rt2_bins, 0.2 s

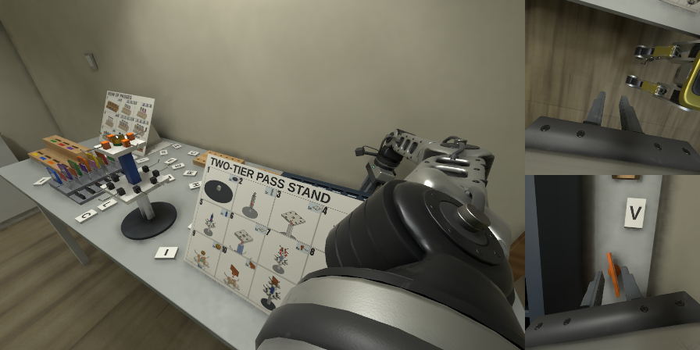R 93 -760 818, 24 9 -97, 34 -94 0, 31. L 341 124 1076, 1 -17 -98, -100 -5 0, 26. Base. Head -58 33. Camera 87 -76 1271, 45 -71 -54, -85 -53 0

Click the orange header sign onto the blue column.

0 127 128 118 128 128 128 184 128 128 128 128 128 128 195 128 128 128 128 128
